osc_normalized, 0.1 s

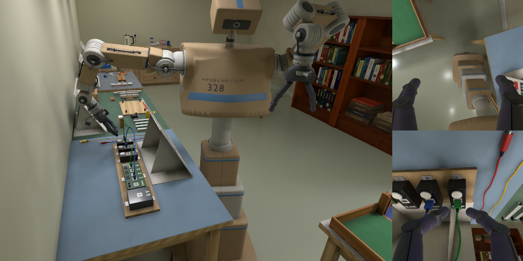R -86 -551 104, -8 54 -84, -99 -17 -1, 28, tips 0 -23 146, 0 22 147. L 380 152 417, 0 0 -100, 0 -100 0, 126, tips 0 75 146, 0 -74 147. Base. Camera 1165 -273 705, -90 11 -43, 10 99 4

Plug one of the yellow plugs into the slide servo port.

[-0.004, -0.017, 0.008, -0.048, -0.006, -0.028, 0.56, 0.000, 0.000, 0.000, 0.000, 0.000, 0.000, 0.000, 0.000, 0.000, 0.000, 0.000, 0.000, -1.00, 0.000, 0.000, 0.000, 0.000, 0.000, 0.000, 0.000, 0.000, 0.000]
